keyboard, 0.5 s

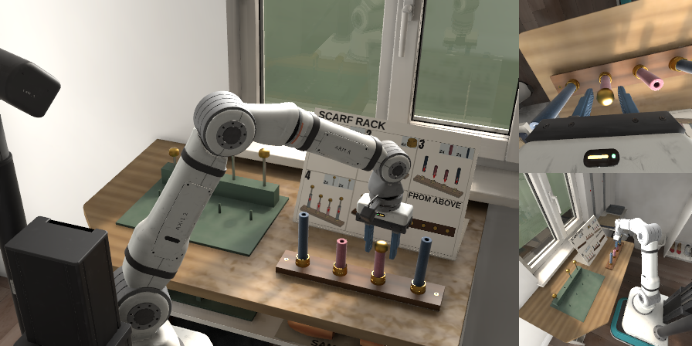R 258 929 1244, 0 100 1, -88 0 48, 45. Base. Camera 1038, -1 51 86, 100 1 0

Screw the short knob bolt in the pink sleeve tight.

> q17
